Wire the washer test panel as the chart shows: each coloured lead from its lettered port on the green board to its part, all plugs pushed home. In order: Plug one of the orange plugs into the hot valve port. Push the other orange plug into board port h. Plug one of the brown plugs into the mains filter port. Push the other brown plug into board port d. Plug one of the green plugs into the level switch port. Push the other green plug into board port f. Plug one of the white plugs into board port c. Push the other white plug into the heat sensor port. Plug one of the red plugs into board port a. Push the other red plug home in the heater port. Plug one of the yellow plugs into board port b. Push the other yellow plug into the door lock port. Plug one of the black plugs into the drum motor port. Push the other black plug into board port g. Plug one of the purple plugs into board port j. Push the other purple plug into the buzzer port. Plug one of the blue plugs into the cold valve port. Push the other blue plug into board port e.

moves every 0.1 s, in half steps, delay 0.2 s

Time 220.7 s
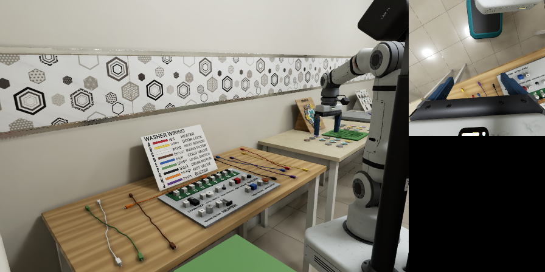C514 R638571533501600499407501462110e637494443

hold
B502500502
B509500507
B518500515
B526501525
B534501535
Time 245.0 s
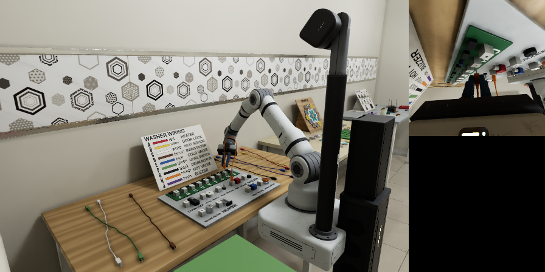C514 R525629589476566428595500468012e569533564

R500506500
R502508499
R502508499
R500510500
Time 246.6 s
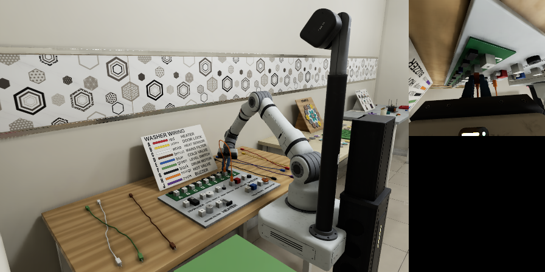C514 R525634589475565428595500468012e568536566

hold
R500504500
R500498500502500499514
hold
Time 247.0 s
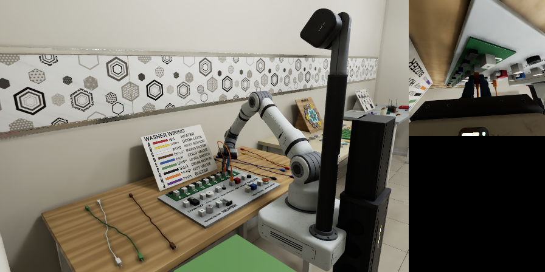C514 R525634589476565428595500468012e568536566

R500496500
hold
hold
hold
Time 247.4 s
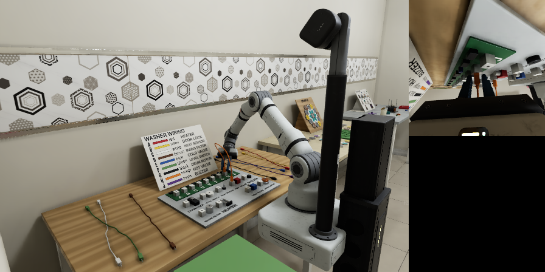C514 R525634589476565428595500468026e568536566

R502500499
hold
hold
R504466515504502499500
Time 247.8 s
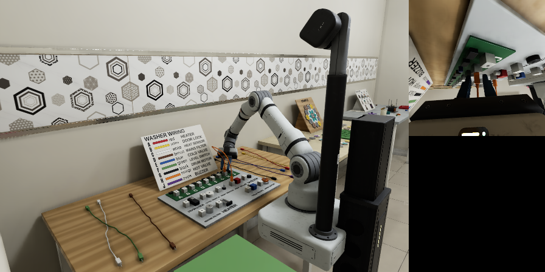C514 R526634589476565428595500468026e568536566

R508432527509506495500
R510412523519510492500
R506412511527514489500
R498414501533516487500
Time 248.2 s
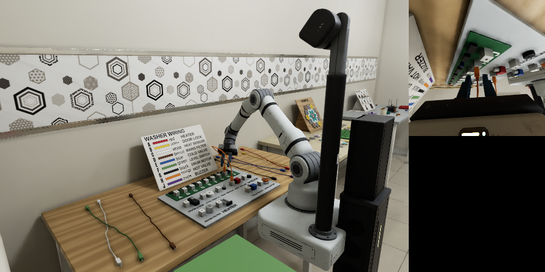C514 R527623592475571434593499464026e571528561

R496418498533516487500
R496422495533514484500
R496422495532516482500
R496422495532516482500
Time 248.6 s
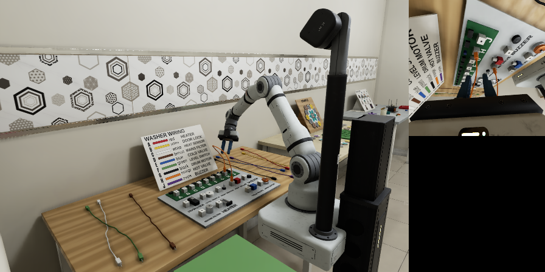C514 R527605592477586455589500454026e576513544

R498422497532516482500
R498426497531516481500
R495430491528518480500
R488444479525522480500
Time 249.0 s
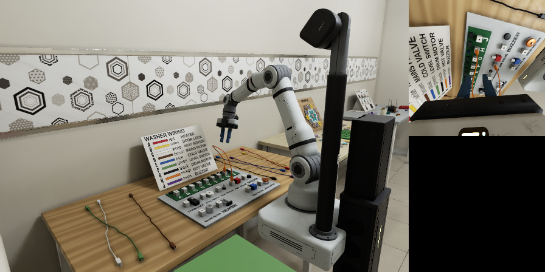C514 R526591592483596476583501445026e580503528

R480462462521526481500
R473484443518530484500
R464502429514534486500
R464510422511536489500
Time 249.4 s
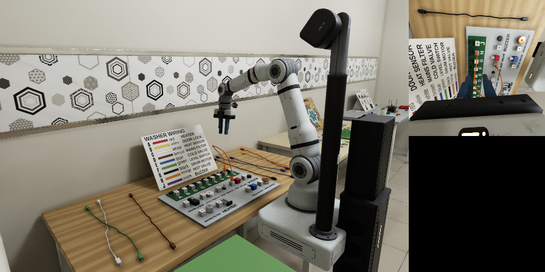C514 R522580584496600496571500429026e581499516

R462512420509536488500
R464516419507536487500
R463520417507536487500
R463526414506536485500
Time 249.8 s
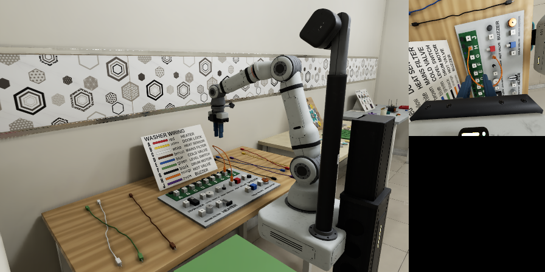C514 R515583567505600504551501414026e580498509

R462530413506536482500
R459538410506536482500
R457544407504536482500
R458544405504534482500
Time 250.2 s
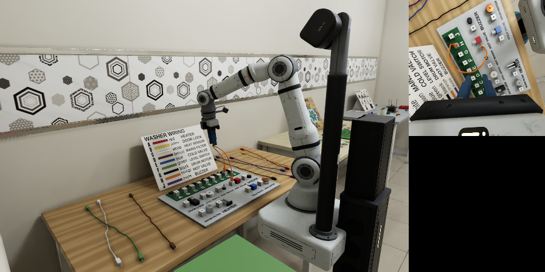C514 R507589549519598507527502404026e573499506

R460544404501534482500
R459544403501534482500
R459544403498536481500
R456544402498536481500
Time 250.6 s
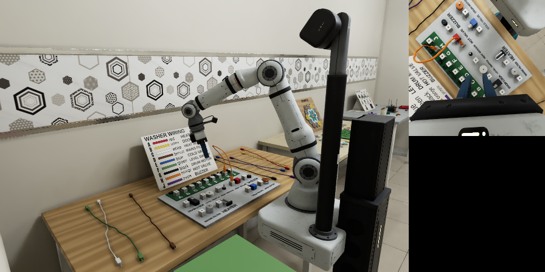C514 R498598529533594503503502400026e560504504

R454544404497534480500
R454546404495534481500
R453546405494536482500
R454544406492536483500
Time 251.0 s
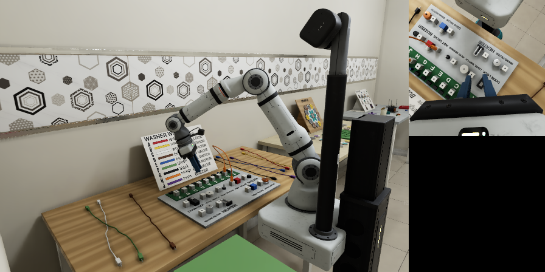C514 R489607508546589492478502402026e544513501

R453542405491536482500
R454544404491534482500
R454546404489534483500
R454546406489536486500
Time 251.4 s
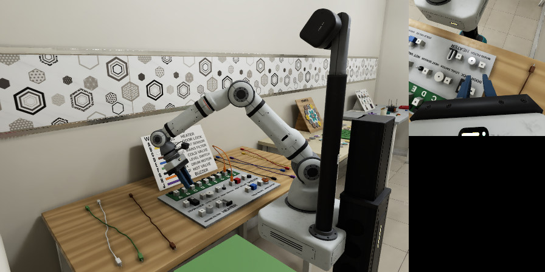C514 R480615491552582477457502410026e530524497

R452546410486536486500
R454544409486536486500
R455542408484536487500
R457542407486536488500
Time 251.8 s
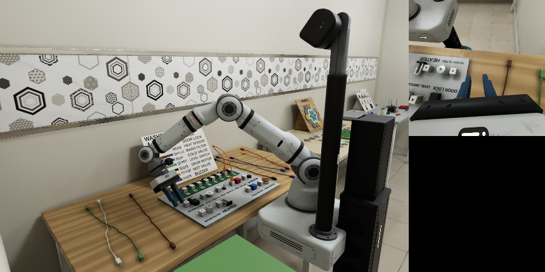C514 R471625471554573459437502422026e519537493

R460540414484534490500
R472526445489524493500
hold
R497498500
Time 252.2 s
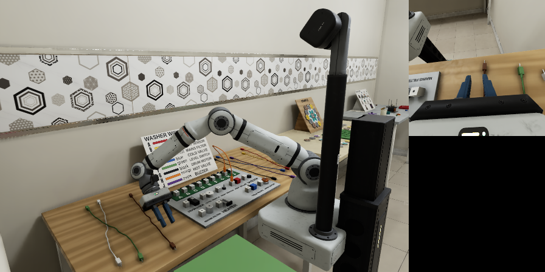C514 R463634453548564440421503439026e513547490

hold
hold
hold
hold
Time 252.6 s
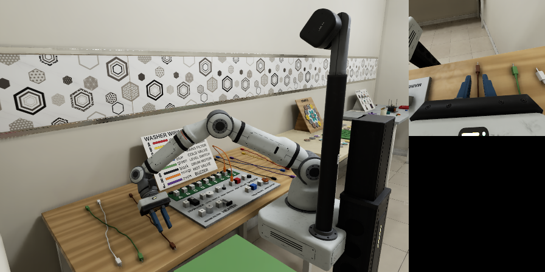C514 R462634452547563438419502441026e513547490

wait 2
R510510484
R521524468498502501500
R525530460
R521528465
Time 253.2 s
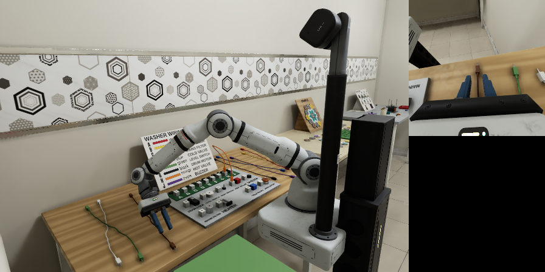C514 R465637448546563438419502442026e513546488

R518524471500502500500
R515522478
R510518487
R505514493
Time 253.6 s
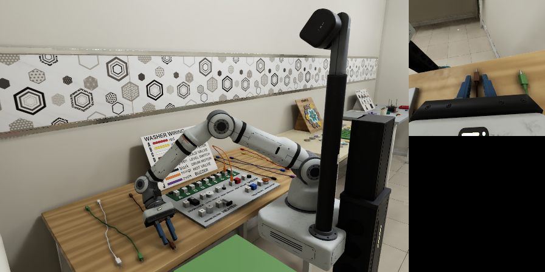C514 R468642442546563437418501442026e514546485

hold
hold
R502504499501500502474
hold
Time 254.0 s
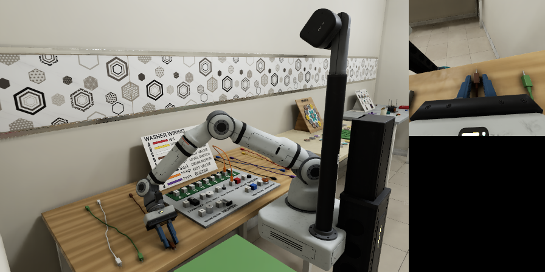C514 R468643442545563437418501442026e513547485

hold
hold
hold
hold
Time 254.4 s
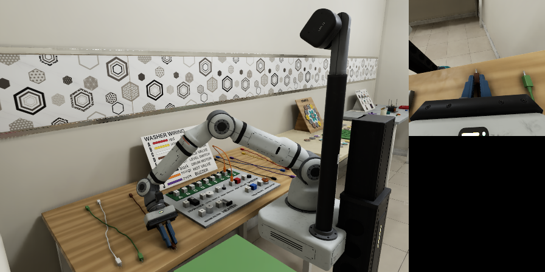C514 R469643442545563437418501442012e514546485

hold
R499504498500500500500
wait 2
R501476502508504504500
R505448506515508509500
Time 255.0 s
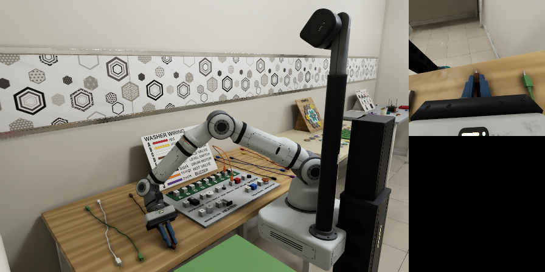C514 R469643442545563437418501442012e513546485

R509432511522510515500
R510440515526514517500
R508448517531516516500
R509448518531514516500
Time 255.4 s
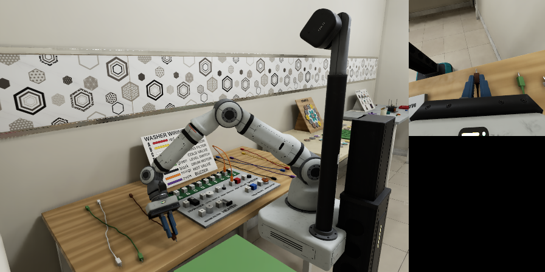C514 R470632444534575444414501449012e524531484

R510450520534514517500
R512452521532516515500
R514458524532516515500
R517464528533514512500
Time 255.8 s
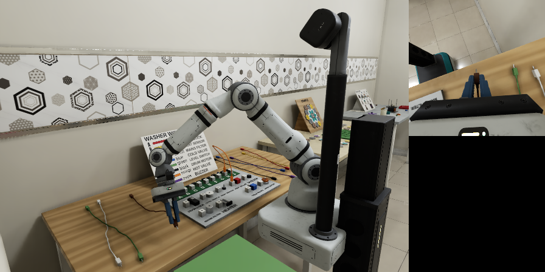C514 R472621448517591462408501461012e538517482

R519478534534514511500
R523488538534516511500
R526494543534516511500
R528496545536514510500
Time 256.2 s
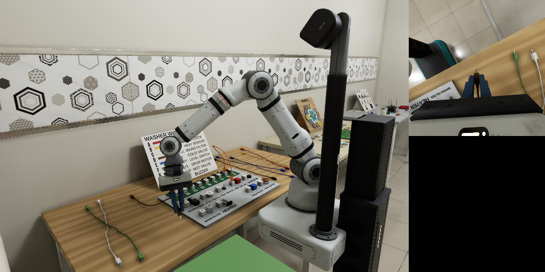C514 R476617455506598484404501472012e549509481

R528500545535514508500
R526500546536516507500
R527500547535516506500
R527498547535516506500
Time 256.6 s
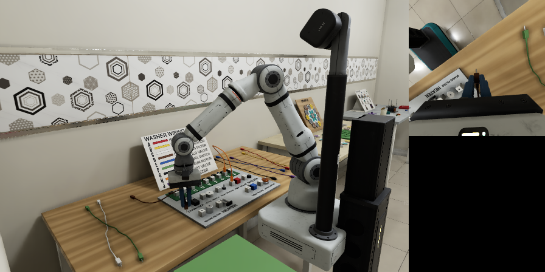C514 R481617464500600505402501481012e556505480

R527498547537516504500
R527498547537516504500
R524500547537516501500
R526504546537514501500
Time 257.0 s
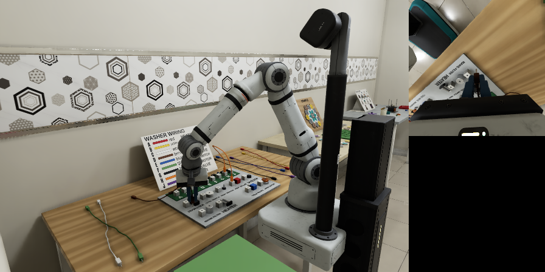C514 R487617474499595530400501493012e559504478

R525512544537514501500
R524520540536512500500
R518536532532510498500
R513548523524508499500
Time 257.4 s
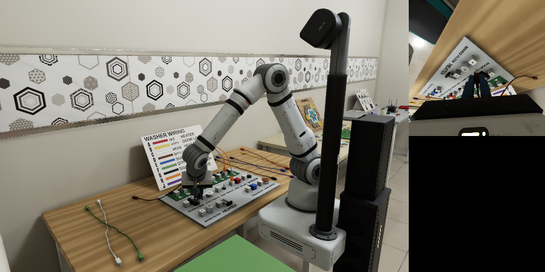C514 R492619483502584554400501503012e556506475

R507542512514504499500
R502526503
R502512499
hold
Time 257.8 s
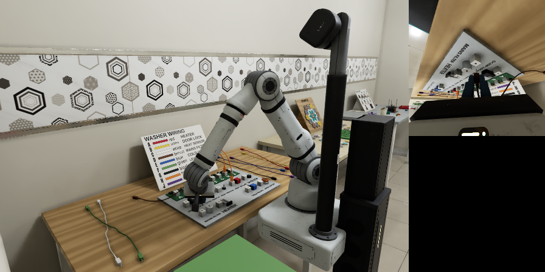C514 R493627486505577563400501506012e548512471

R500500500
hold
R500500500
R500504497
R500508497
R500510497
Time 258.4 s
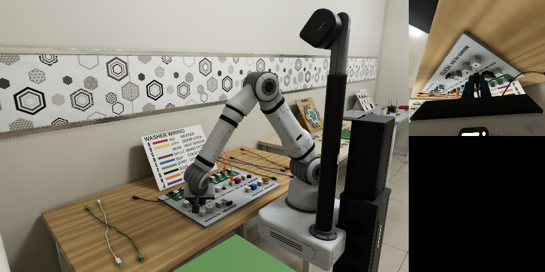C514 R494628486505577563400501506012e548512471

R500510500
R500510500
R500510500
R500510500
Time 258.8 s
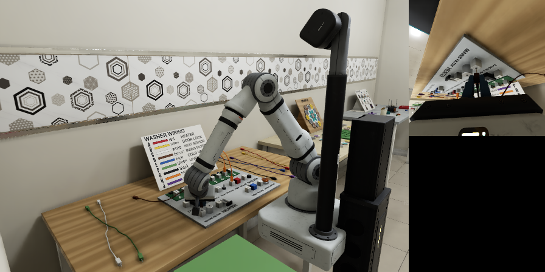C514 R494630486505577563400501506012e547513470

R500510500
R502512499
R502514499
R502514499
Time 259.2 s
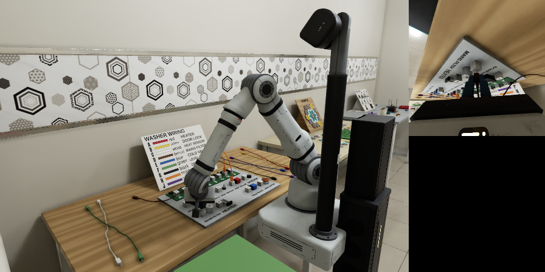C514 R494632486505577563400501506012e545514469

R502516499
R502518499
R500518500
hold
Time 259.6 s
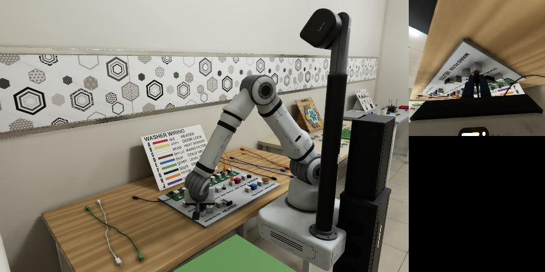C514 R494634486504577564400501506012e544515469

hold
R500506500
R500500500497500500514
R500498500
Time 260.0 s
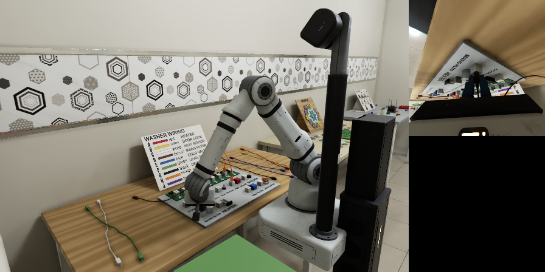C514 R494634486504576564400501506012e544515469

hold
hold
hold
hold
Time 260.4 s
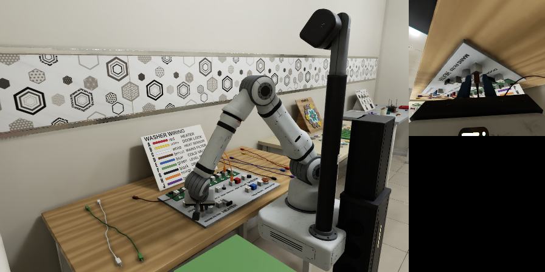C514 R494634486505577564400501506026e545515469

R497466490493502501500
R495434481487506503500
R490422487481512505500
R480432500477520506500
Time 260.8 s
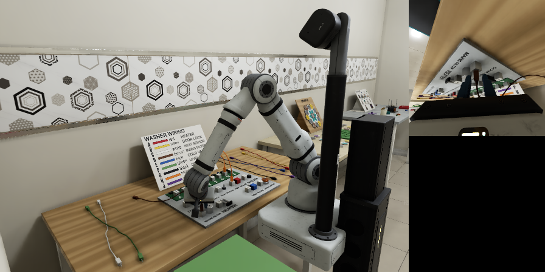C514 R493625483505581559400500509026e549511471

R468452515473526508500
R463472524473528508500
R458488528475530507500
R455498530478530507500
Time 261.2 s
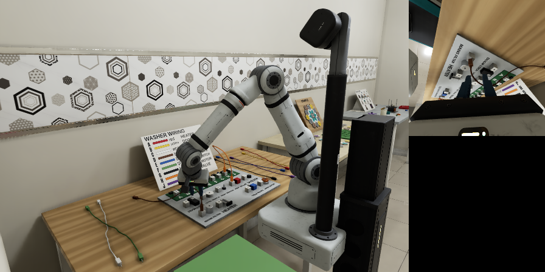C514 R486616486510591541404498527026e554507479

R456502532477530510500
R458500531479530512500
R458500531480530513500
R457500529478530515500
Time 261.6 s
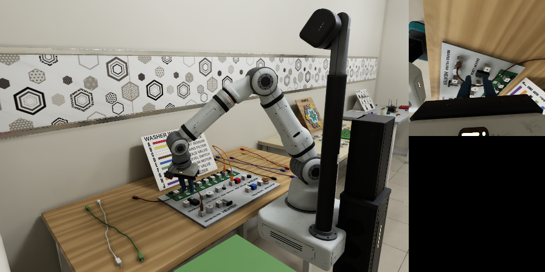C514 R477615493510597524413497548026e550508485

R456500532480530516500
R456500532480530516500
R455500530482530516500
R454500529484530518500
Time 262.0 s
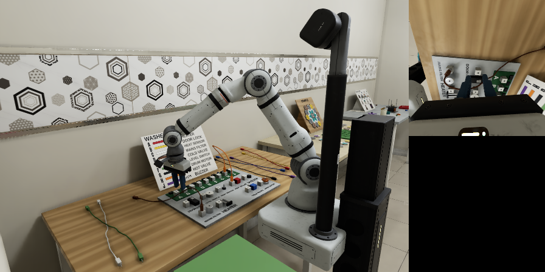C514 R468616499503600507426497567026e547510492

R455500528482530519500
R457502526482530519500
R458500528483530521500
R458498528485530520500
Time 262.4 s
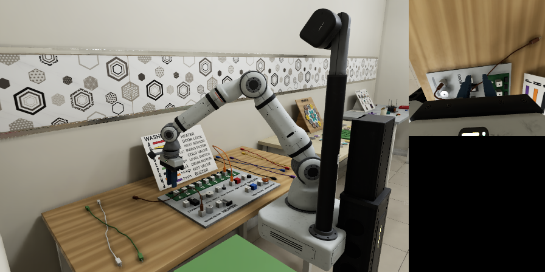C514 R458616505490599496442498582026e545511497

R460498529486530521500
R457500529487530523500
R458502531487530523500
R457500529489530521500
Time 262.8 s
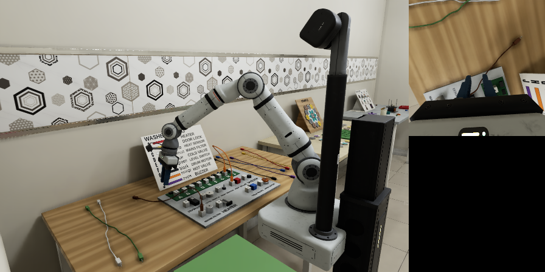C514 R450615511476596490459499591026e544512502

R456500532490530523500
R458498531491530525500
R458500531494530525500
R457504529496530524500
